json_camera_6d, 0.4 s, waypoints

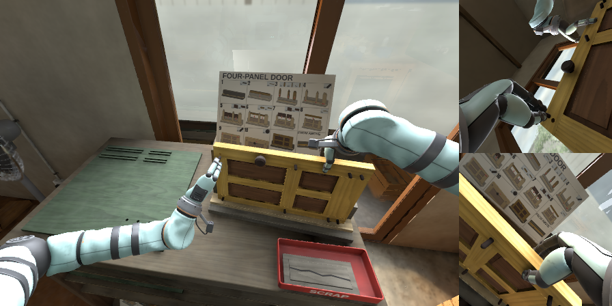R 255 31 539, 2 79 62, 25 -60 76, 16, tips 13 23 104, 20 51 105, 6 52 105. L -36 33 558, 28 -65 71, -39 60 70, 0, tips 13 -32 104, 21 -41 105, 5 -46 105. Base. Head 14 36. Camera 1460, -1 -78 -63
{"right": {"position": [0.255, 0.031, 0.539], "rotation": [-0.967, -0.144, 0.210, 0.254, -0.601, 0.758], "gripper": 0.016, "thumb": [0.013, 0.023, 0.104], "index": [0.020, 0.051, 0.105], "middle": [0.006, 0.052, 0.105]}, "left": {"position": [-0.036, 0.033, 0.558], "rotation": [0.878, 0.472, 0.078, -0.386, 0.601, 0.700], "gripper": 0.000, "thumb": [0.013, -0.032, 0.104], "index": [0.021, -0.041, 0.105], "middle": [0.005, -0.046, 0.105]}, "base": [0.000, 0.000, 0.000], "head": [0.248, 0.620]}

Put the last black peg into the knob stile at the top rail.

{"right": {"position": [0.255, 0.032, 0.539], "rotation": [-0.968, -0.146, 0.202, 0.249, -0.607, 0.755], "gripper": 0.002, "thumb": [0.016, 0.046, 0.096], "index": [0.018, 0.041, 0.101], "middle": [0.005, 0.042, 0.101]}, "left": {"position": [-0.036, 0.029, 0.566], "rotation": [0.886, 0.451, 0.112, -0.398, 0.612, 0.683], "gripper": 0.001, "thumb": [0.013, -0.035, 0.103], "index": [0.020, -0.041, 0.105], "middle": [0.005, -0.044, 0.104]}, "base": [0.000, 0.000, 0.000], "head": [0.248, 0.621]}
